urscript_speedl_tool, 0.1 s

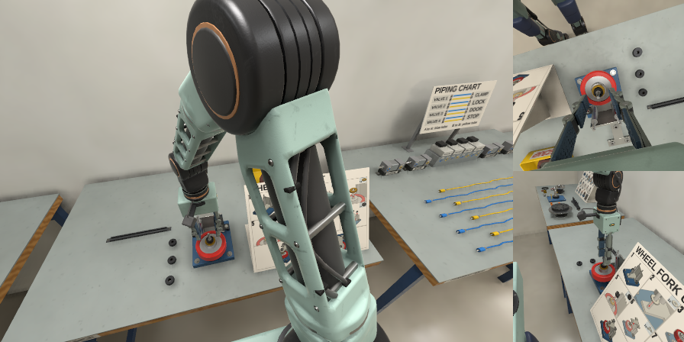R -153 578 372, 0 100 0, -97 0 -23, 48. Base. Camera 715, 0 66 75, 100 0 0

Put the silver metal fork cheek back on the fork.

speedl(in_tool([-0.062, 0.007, -0.093, 0.00, 0.00, 0.00]), a=5)
rq_move(154)
set_base([0.000, 0.000, 0.00])
